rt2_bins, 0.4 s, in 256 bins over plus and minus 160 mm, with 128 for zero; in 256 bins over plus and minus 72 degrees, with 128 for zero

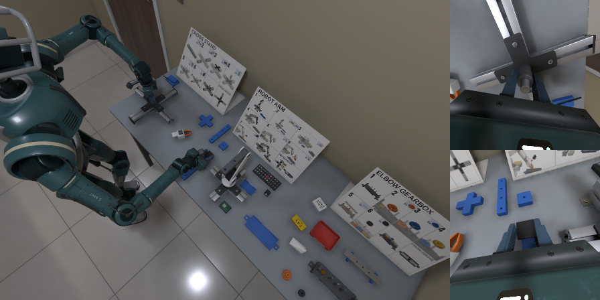R 607 -180 35, 75 34 -57, 41 -91 0, 38. L 416 226 85, 0 0 -100, 15 99 0, 29. Base. Camera 438 -701 1158, 20 41 -89, 93 -35 5

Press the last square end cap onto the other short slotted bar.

0 118 147 160 134 146 115 191 128 128 128 128 128 128 218 128 128 128
